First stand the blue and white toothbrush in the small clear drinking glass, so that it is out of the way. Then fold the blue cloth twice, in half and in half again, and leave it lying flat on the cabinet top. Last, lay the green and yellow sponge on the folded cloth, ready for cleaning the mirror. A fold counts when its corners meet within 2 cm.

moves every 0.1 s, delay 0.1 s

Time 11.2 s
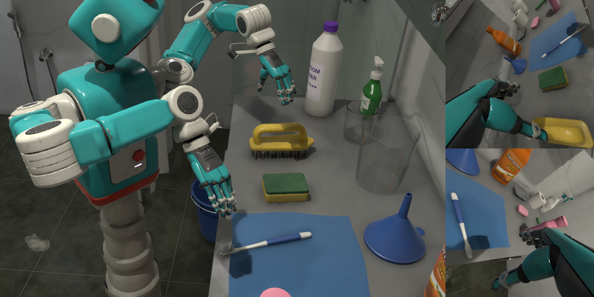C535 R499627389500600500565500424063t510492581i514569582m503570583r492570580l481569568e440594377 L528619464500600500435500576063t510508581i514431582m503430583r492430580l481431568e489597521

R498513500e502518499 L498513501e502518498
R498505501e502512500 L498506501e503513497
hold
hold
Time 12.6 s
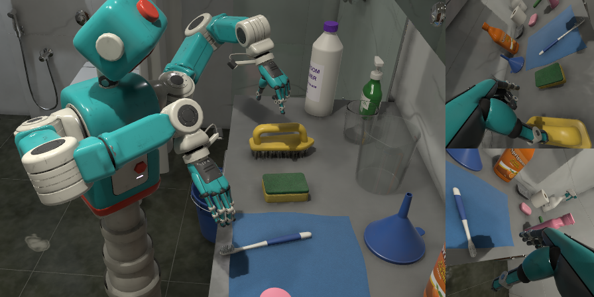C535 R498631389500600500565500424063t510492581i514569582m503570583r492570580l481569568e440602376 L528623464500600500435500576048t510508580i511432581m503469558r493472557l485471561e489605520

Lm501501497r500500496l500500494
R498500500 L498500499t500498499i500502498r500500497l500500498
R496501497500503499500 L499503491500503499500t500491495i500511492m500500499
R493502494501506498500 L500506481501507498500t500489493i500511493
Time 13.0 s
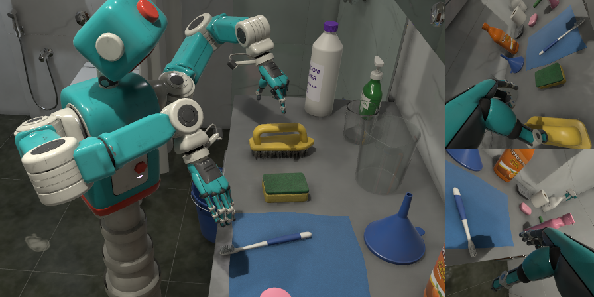C535 R498631389500600500565500424063t510492581i514569582m503570583r492570580l481569568e440602376 L528623464500600500435500576046t510507580i510432580m504471549r493474545l486475541e489605520

R489503490501509497500 L500512468501511496500t500490494i500511495
R486504487501512496500 L499517458502513495500t500491496i500510499
R485505486501514495500 L498520453502515494500t501491498i501510499
R486505486502514495500 L498522453502517494500t500493499i500505500
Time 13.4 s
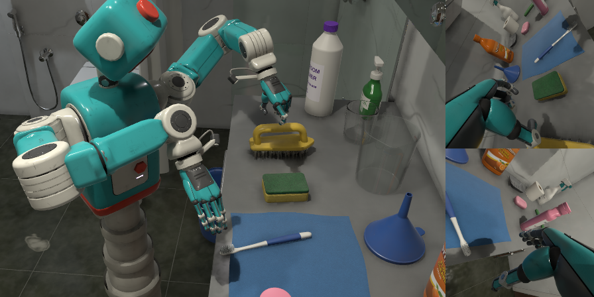C535 R495633385504600501555499416063t510492581i514569582m503570583r492570580l481569568e437603374 L529628451505600502447501584026t510495573i510446573m504471549r493474544l486474540e500604515

R488504487502513496500 L497520458501516495500i500503500
R489504489501511496500 L497517464501512496500t500499500e541558454
R488504490501510496500 L497515466501510496500i500501500e530557448
R487504487501511496500 L493516460501507496500t500498500i500502499e520543442
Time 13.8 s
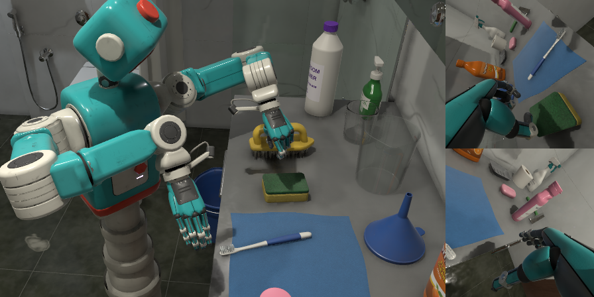C535 R491635380511599502538498407063t510492581i514569582m503570583r492570580l481569568e432604372 L529637433512599503466501594016t510488572i511452573m504471549r493474544l486474540e519620499

R485505485502512496500 L490518454502503495500t500492498i501507497m500500499r500500499l500500499e513530441
R485505484502513495500 L487519451502501493500t500497499i500503499m499500500r500500499
R486505485502513495500 L485519453502501493500t501500500i500498501m500500501r500500501
R503498505500498501500 L501499502500500500500m500500501r500500501
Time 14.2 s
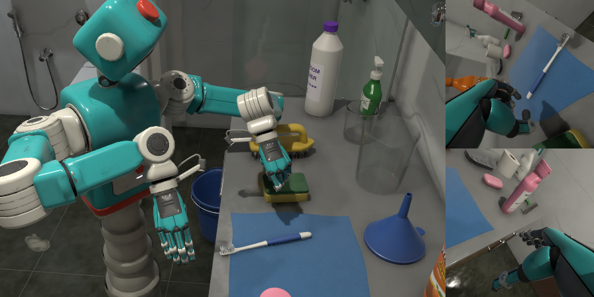C535 R485637373518598502521499402063t510492581i514569582m503570583r492570580l481569568e427606369 L526643417519598504472501596009t510483571i512457571m504471548r493474543l486474539e525634479

R508496512 Lt500501501
R505498507
hold
hold
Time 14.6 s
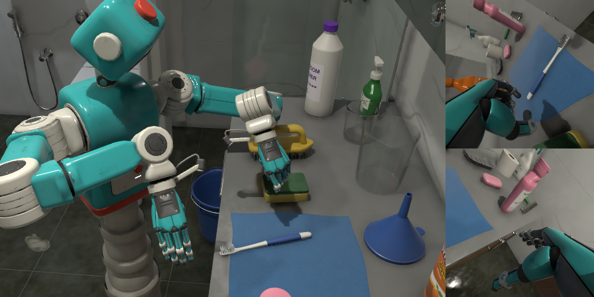C535 R485637374517599503523499403063t510492581i514569582m503570583r492570580l481569568e427606370 L526643417519598505472501596013t511485572i511453573m504471549r493474544l486474539e525633479

L500500501500500500500
Le501495502
hold
Le501491504
hold
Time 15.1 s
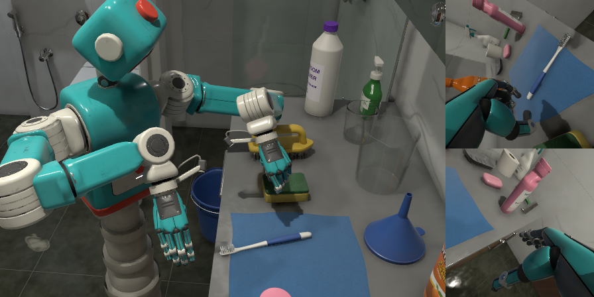C535 R486637374517599503523499403063t510492581i514569582m503570583r492570580l481569568e427606370 L527643417519598505472501596013t511485572i511453573m504471549r493474544l486474539e525632479

hold
hold
hold
hold
Le501492502
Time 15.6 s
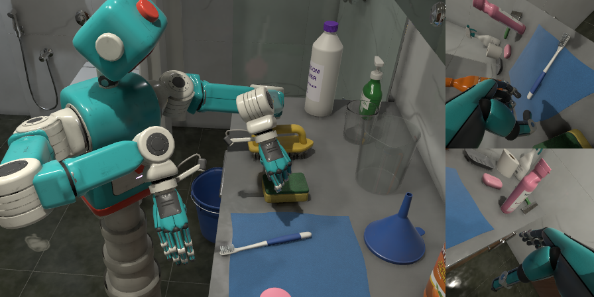C535 R486637374517599503523499403063t510492581i514569582m503570583r492570580l481569568e427606370 L527643417519598505472501596013t511485572i511453573m504471549r493474544l486474539e526630480

Le501484504
Le501482506
Le500482504
Le500483503
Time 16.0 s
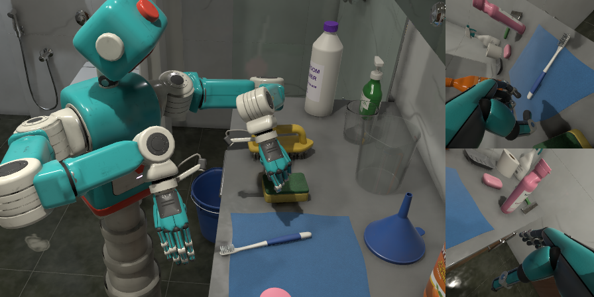C535 R486637374517599503523499403063t510492581i514569582m503570583r492570580l481569568e427606370 L527643417519598505472501596013t511485572i511453573m504471549r493474544l486474539e526625483

Le500485502
Le500488501
Re500500500 Le499487501
Le498486501
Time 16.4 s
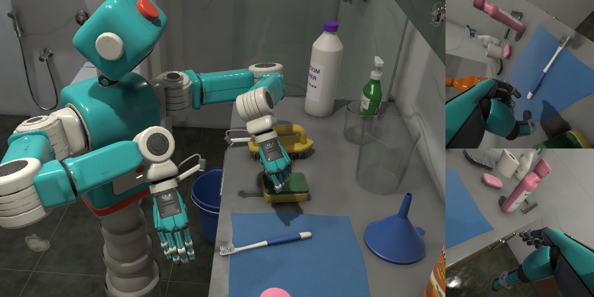C535 R486637374517599503523499403063t510492581i514569582m503570583r492570580l481569568e427606370 L527643417519598505472501596013t511485572i511453573m504471549r493474544l486474539e525619485

Le498486500
Le498486499
Le498487499
hold
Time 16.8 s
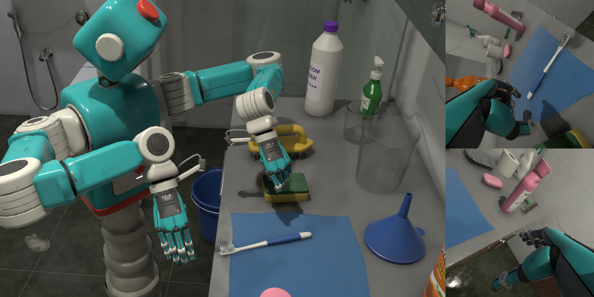C535 R486637374517599503523499403063t510492581i514569582m503570583r492570580l481569568e427606370 L527643417519598504472501596013t511485572i511453573m504471549r493474544l486474539e525613486

hold
hold
L496503492500500499500
L494508483501500498500e504492478
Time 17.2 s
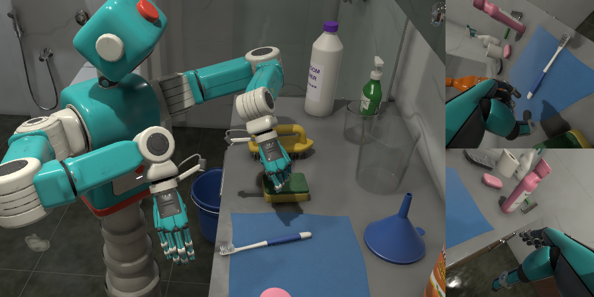C535 R486637374517599503523499403063t510492581i514569582m503570583r492570580l481569568e427606370 L527643417519598505472501596013t511485572i511453573m504471549r493474544l486474539e524611486

L491513474502501496500e504489466
L490516469502501495500e503492459
L489516468501501496500e502499460
L490514472501501497500e499500463
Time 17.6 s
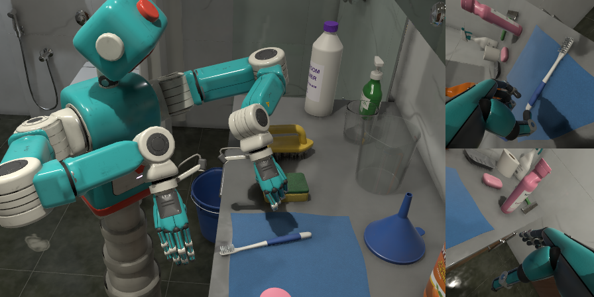C535 R486637374517599503523499403063t510492581i514569582m503570583r492570580l481569568e427606370 L524648407524597507472500596013t511485572i511453573m504471549r493474544l486474539e526608474

L492510479501501497500e498501471
L495505486
L497502493500500499500
hold
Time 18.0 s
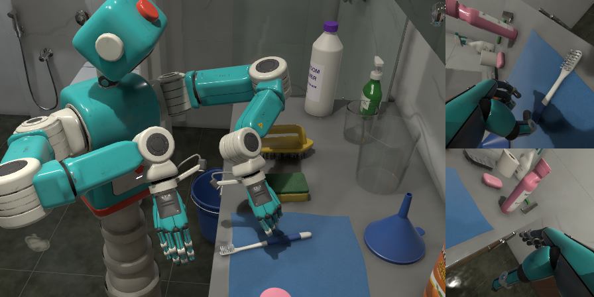C535 R486637374517599503523499403063t510492581i514569582m503570583r492570580l481569568e427606370 L522653397527596508473500596013t511485572i511453573m504471549r493474544l486474539e525608462

hold
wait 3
L498499502
hold
hold
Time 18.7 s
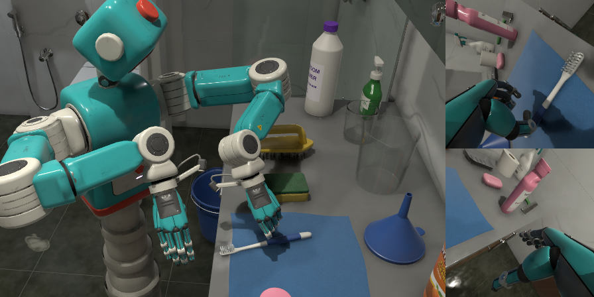C535 R486637374517599503523499403063t510492581i514569582m503570583r492570580l481569568e427606370 L522653397528596508473500596013t511485572i511453573m504471549r493474544l486474539e525608461

hold
L502509501
L504518502
L504521502
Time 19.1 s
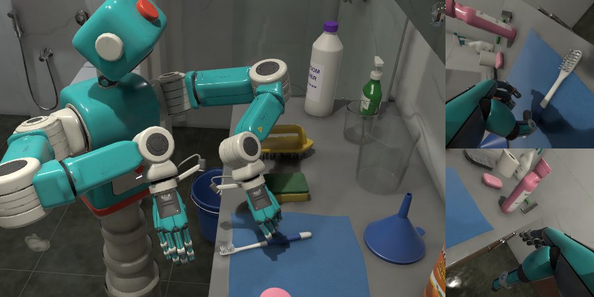C535 R486637374517599503523499403063t510492581i514569582m503570583r492570580l481569568e427606370 L522655397528596508473500596013t511485572i511453573m504471549r493474544l486474539e525609461

L503519502
L502515502499501500500
L500511501
L499506501
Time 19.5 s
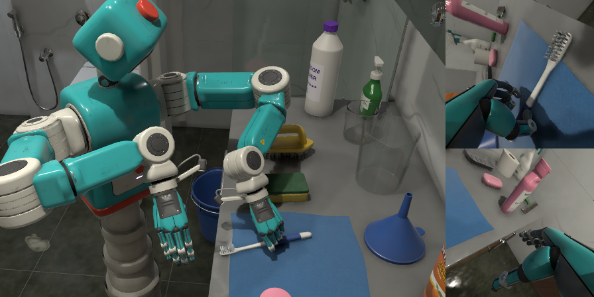C535 R486637374517599503523499403063t510492581i514569582m503570583r492570580l481569568e427606370 L524663398528596507474500597013t511485572i511453573m504471549r493474544l486474539e526613462

hold
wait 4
L499500501
L499501501
Lt500494500i500505500
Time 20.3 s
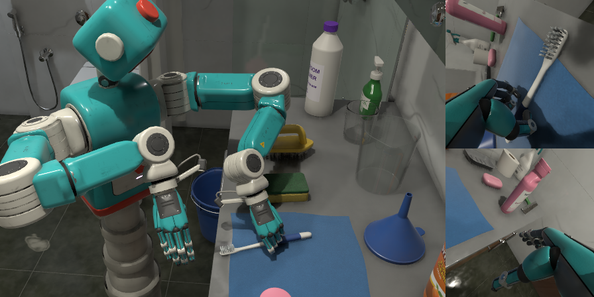C535 R486637374517599503523499403063t510492581i514569582m503570583r492570580l481569568e427606370 L524664398528596507474501597013t511485572i511453573m504471549r493474544l486474539e526614462

hold
Lt501495500i501505500
Li501505500
Li501505500
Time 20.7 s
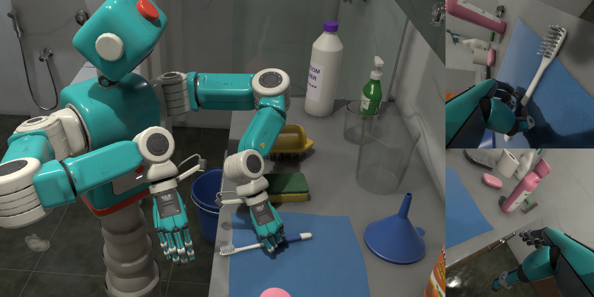C535 R486637374517599503523499403063t510492581i514569582m503570583r492570580l481569568e427606370 L524664398527596507474500597005t511480572i511458573m504471549r493474544l486474539e526614462

Lt500502500i500505500
L498500500t500500499i500502499r500500499
Lt500496497i500504497m500500498r500500498l500500499
L499501501i501503497l501500498
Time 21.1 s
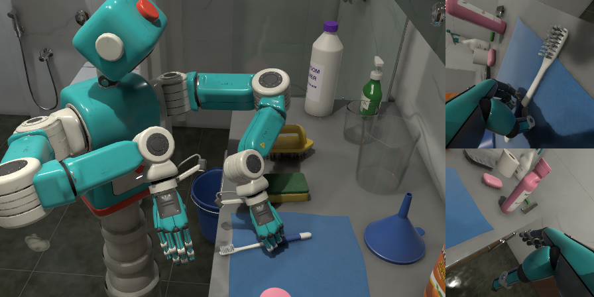C535 R486637374517599503523499403063t510492581i514569582m503570583r492570580l481569568e427606370 L524664398528596507474500597005t511481572i512462573m504471549r493474544l486474539e526614461

Lt501493498i501505498m500500498r500500498
Lm500500498r500500498
Lt501494499m500500498l500500498
L499501501i501506497m500500498r500500498
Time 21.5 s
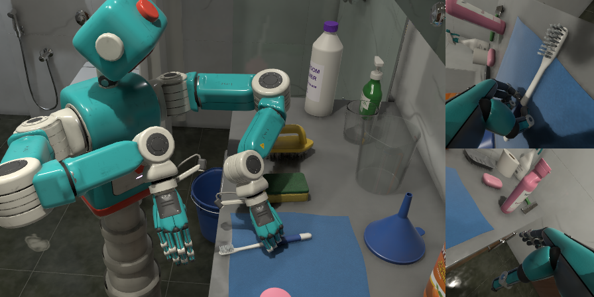C535 R486637374517599503523499403063t510492581i514569582m503570583r492570580l481569568e427606370 L524665398527596507474500597003t511479571i512462573m504471547r493474541l486474537e526614462

hold
Lm500500498l500499499
L499500501
hold
hold
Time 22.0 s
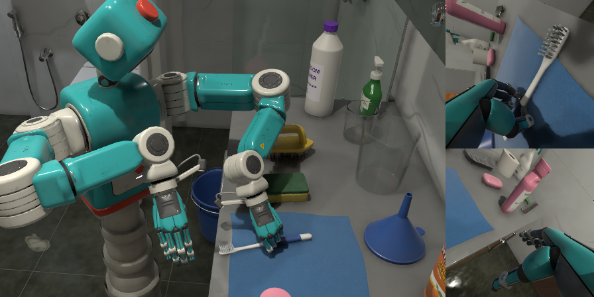C535 R486637374517599503523499403063t510492581i514569582m503570583r492570580l481569568e427606370 L524665398527596507474501597003t511479572i512462573m504471544r494474539l486473535e526615462

hold
hold
L498495501
L498489501
L497483501
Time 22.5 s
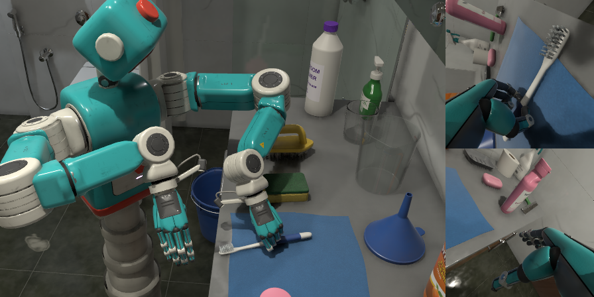C535 R486637374517599503523499403063t510492581i514569582m503570583r492570580l481569568e427606370 L524664398527596507474500597003t511479572i512462573m504471543r494474539l486473535e526614462

L496478501
L496471501
L497468500
L497473501
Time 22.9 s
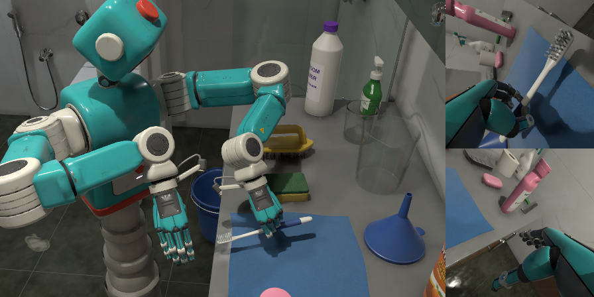C535 R486637374517599503523499403063t510492581i514569582m503570583r492570580l481569568e427606370 L523653398528596507474501597003t511479572i512462573m504471543r494474539l486473535e526610463

L498481502
L498490501
L499496501
hold
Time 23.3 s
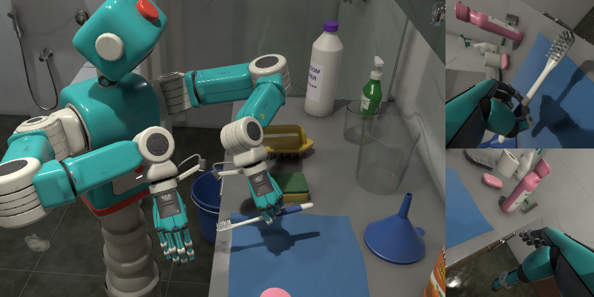C535 R486637374517599503523499403063t510492581i514569582m503570583r492570580l481569568e427606370 L522647398527596507474500597003t511479572i512462573m504471543r494474539l486473535e525607464

hold
L501497503499498500500
L505494507496495500500
L509490512493492500500
L511487517492490501500
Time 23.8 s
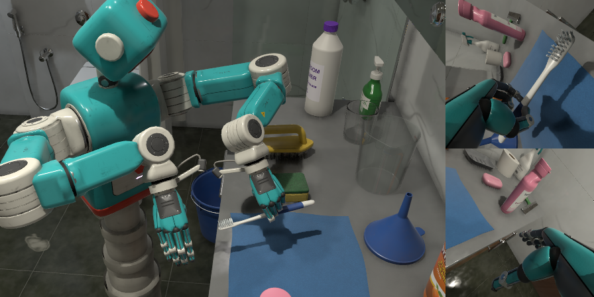C535 R486637374517599503523499403063t510492581i514569582m503570583r492570580l481569568e427606370 L524646399527596506471503596003t511479572i512462573m504471543r494474539l486473535e525607466

L514484521490488501500
L516483523488487501500
L516482523488486501500e497502527
L516481523488486501500
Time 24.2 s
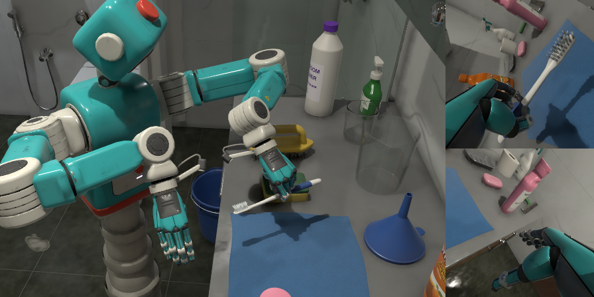C535 R486637374517599503523499403063t510492581i514569582m503570583r492570580l481569568e427606370 L530640407526597496455516588003t511479572i512462573m504471543r494474539l486473535e526608477

L515480523488485501500
L515481524487485501500
L515482524487486501500
L516484524488486501500
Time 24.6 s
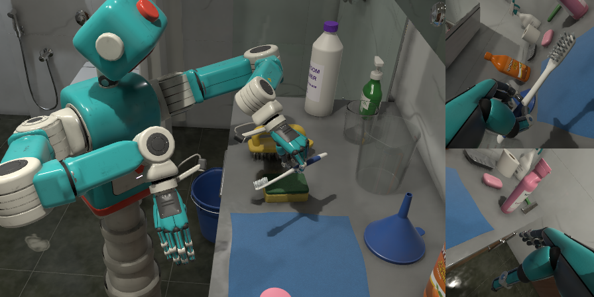C535 R486637374517599503523499403063t510492581i514569582m503570583r492570580l481569568e427606370 L537632417526595483438530572003t511479572i512462573m504471543r494474539l486473535e523611489

L516484524488485501500
L516485524488485502500
L516484524488486502500
L516484523488486501500
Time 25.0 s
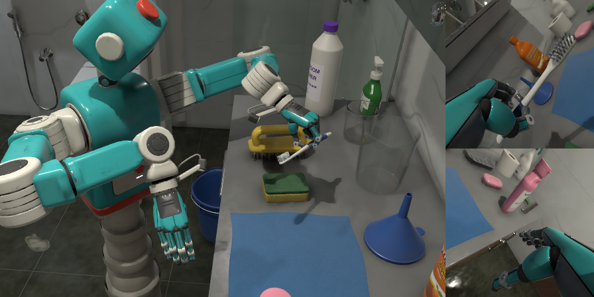C535 R486637374517599503523499403063t510492581i514569582m503570583r492570580l481569568e427606370 L544625427529592472423539551003t511479572i512462573m504471543r494474539l486473535e520615498

L515485522487485501500
L515487521487485501500
L515489522488486501500
L516490524488486501500
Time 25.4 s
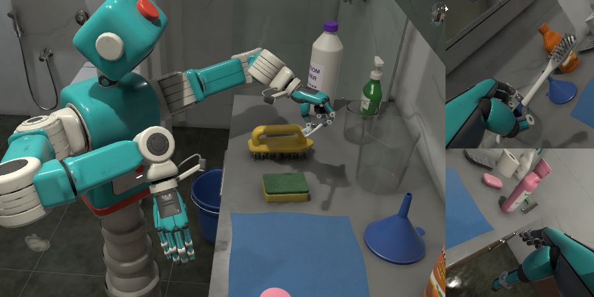C535 R486637374517599503523499403063t510492581i514569582m503570583r492570580l481569568e427606370 L552619436534586462414545526003t511479572i512462573m504471543r494474539l486473535e517619503

L517491526487486501500
L520491528487486501500
L522492530486487501500
L523494531486487501500e494511504
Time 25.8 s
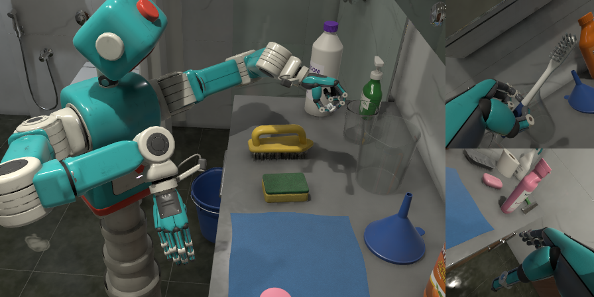C535 R486637375517599503523499403063t510492581i514569582m503570583r492570580l481569568e427606370 L560615446541579454411545499003t511479572i512462573m504471543r494474539l486473535e513622507

L523495531486487501500e496511503
L523496531486487501500e497506502
L523499530487487501500
L523502530487487502500
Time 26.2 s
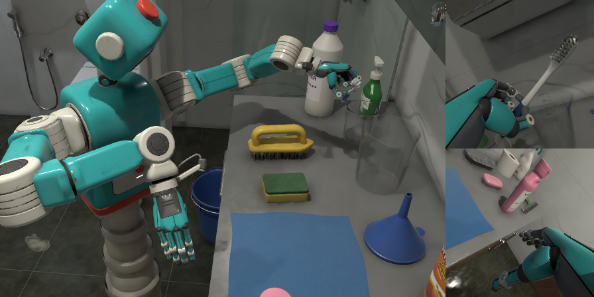C535 R486637374517599503523499403063t510492581i514569582m503570583r492570580l481569568e427606370 L571613460549569447413541473003t511479572i512462573m504471543r494474539l486473535e511626509

L523503530486486502500
L522502531486486501500
L522501531487487501500
L521500529487488501500
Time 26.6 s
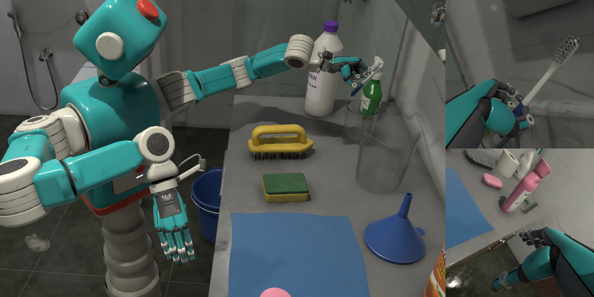C535 R486637374517599503523499403063t510492581i514569582m503570583r492570580l481569568e427606370 L581614472558560445419531449003t511479572i512462573m504471543r494474539l486473535e509627510

L517500523489490501500
L512500517492492500500
L508500512495494500500
L505500508497497500500
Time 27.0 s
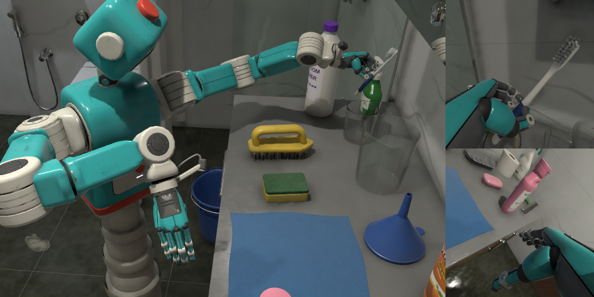C535 R486637374517599503523499403063t510492581i514569582m503570583r492570580l481569568e427606370 L590614483565552445428520434003t511479572i512462573m504471543r494474539l486473535e510626510

L502499505498498500500
hold
L498499500500500500500
hold
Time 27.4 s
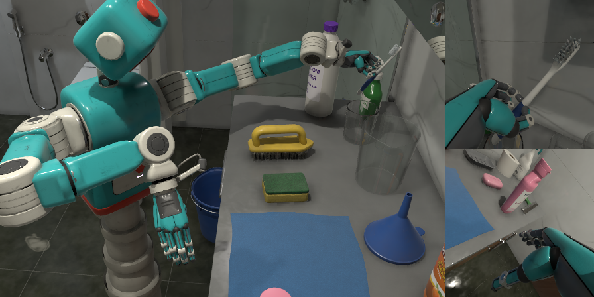C535 R486637374517599503523499403063t510492581i514569582m503570583r492570580l481569568e427606370 L592615485567550445430518431003t511479572i512462573m504471543r494474539l486473535e511626509

L499501500
L503509503497500499500
L506519506494500497500
L504527506495500498500e496510502
L501531504498500499500
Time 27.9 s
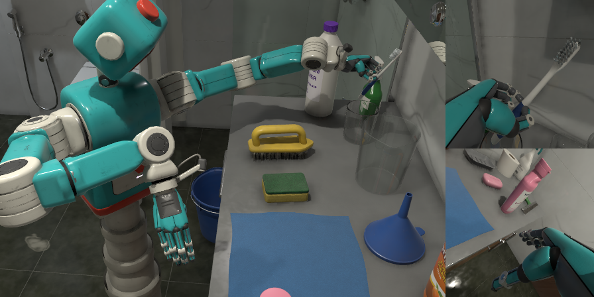C535 R486637374517599503523499403063t510492581i514569582m503570583r492570580l481569568e427606370 L593619486568547443430516430003t511479572i512462573m504471543r494474539l486473535e510627510

L499529502
L498527501
L497521500
L497515499
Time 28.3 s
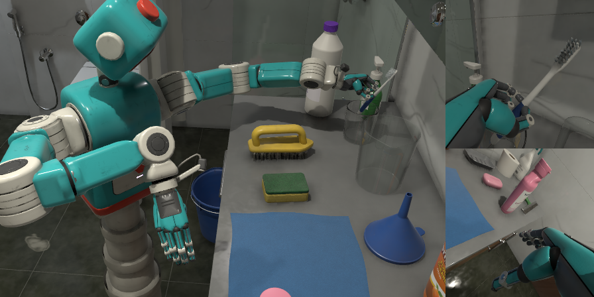C535 R486637374517599503523499403063t510492581i514569582m503570583r492570580l481569568e427606370 L594632487568545442430516430003t511479572i512462573m504471543r494474539l486473535e508631511

L498512499
L499511500
L499507500
Lt500496498i500504499m500499499r500499499
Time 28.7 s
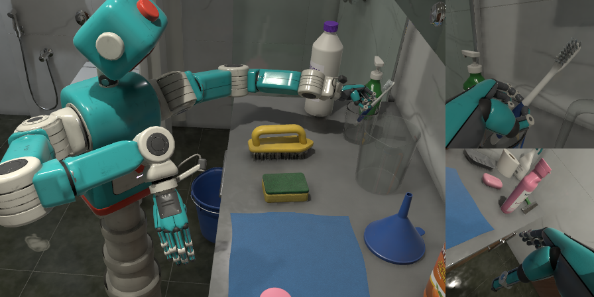C535 R486637374517599503523499403063t510492581i514569582m503570583r492570580l481569568e427606370 L594638487568545442430515430003t511479572i512462573m504471543r494474539l486473535e507632511

Lt500498499i500501499m500500499r500500499
Lt500501500i500499500m500500501r500501500
Lt500503500i500497500m500501501r500501501
Lt500503500i500497500
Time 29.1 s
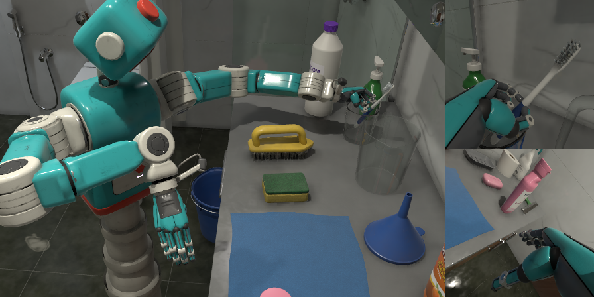C535 R486637374517599503523499403063t510492581i514569582m503570583r492570580l481569568e427606370 L594639486568545442430515430004t511480572i512462573m504471543r494474539l486473535e507632511

Lt500502500i500497500m500500501l500500501
Lt500499500m500500503r500499502l500501502
Lt500499500i499498500m500500504r500500502l500501502
Lt500503500i499494500l500501503
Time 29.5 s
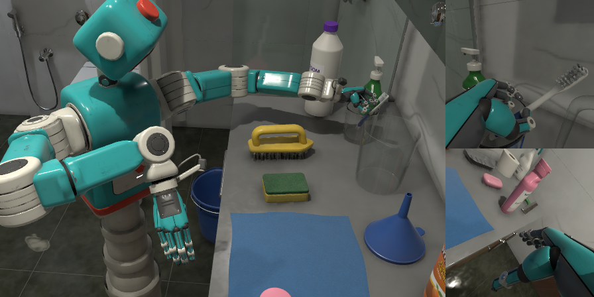C535 R486637374517599503523499403063t510492581i514569582m503570583r492570580l481569568e427606370 L594639486568545442430515430007t511482572i512458573m504472545r494474540l486474536e507632511

Lt499509501i499490500m500500502r500500501
Li499492500r500500501
Lt499505500r500500501
Lt500502499r500500501
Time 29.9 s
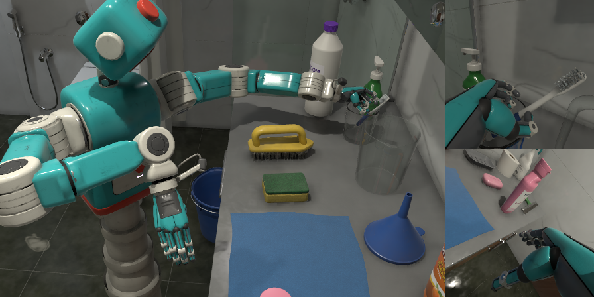C535 R486637374517599503523499403063t510492581i514569582m503570583r492570580l481569568e427606370 L594639486568545442430515430018t511488573i511450573m504472548r494474542l486475539e507632511

Lr500499501
Lm500499501
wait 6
L498498500
hold
hold
hold
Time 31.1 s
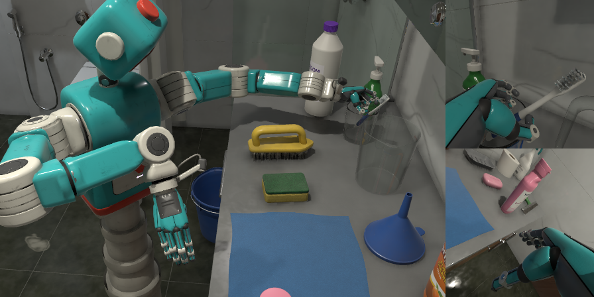C535 R486637374517599503523499403063t510492581i514569582m503570583r492570580l481569568e427606370 L594638486568545442430515430021t510491572i510448573m504471549r494473543l486475539e507632511

L490492507
L480486514
L469479518
L463476517500501499500
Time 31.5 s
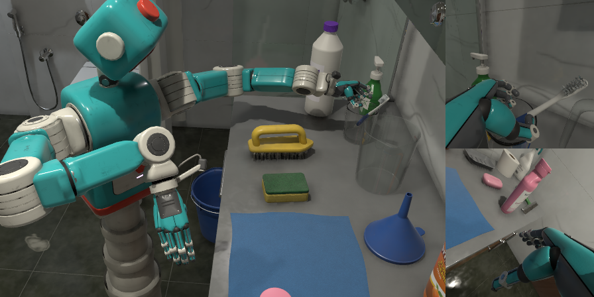C535 R486637374517599503523499403063t510492581i514569582m503570583r492570580l481569568e427606370 L589635490568545442430515430021t510490572i510448573m504471549r494473543l486475539e504634513

R500500501 L468482508505506498500e480505510
R501501502 L478491496510511497500
R503502502500501500500 L485496487511514496500
R503501502 L486497482512514496500
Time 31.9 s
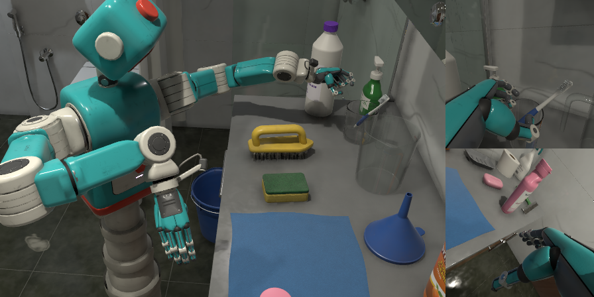C535 R487637375517599503523499403063t510492581i514569582m503570583r492570580l481569568e428606370 L578629492563549440424524439021t510490572i510448573m504471549r494473543l486475539e494636518

R502501502500501500500 L485498479512514496500
R502501501500501500500 L485499478512514496500
R502501502500501500500 L485498478512514496500
R502500502500501499500 L484498477512514496500
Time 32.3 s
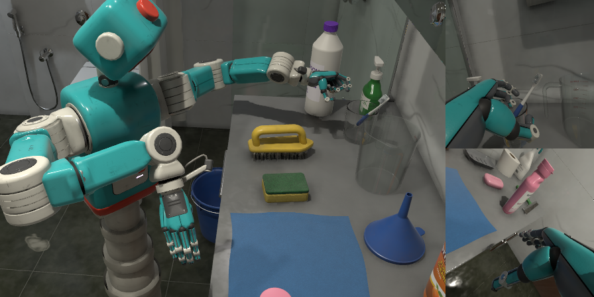C535 R488638376516599502521499402063t510492581i514569582m503570583r492570580l481569568e430606370 L572629483554556437416537461021t510490572i510448573m504471549r494473543l486475539e492633520

R502500502500502499500 L484499477512514496500
R502500502 L484499477512514496500
R502501502500501500500 L485499477512515496500e505493499
R502501502 L485499476512515496500
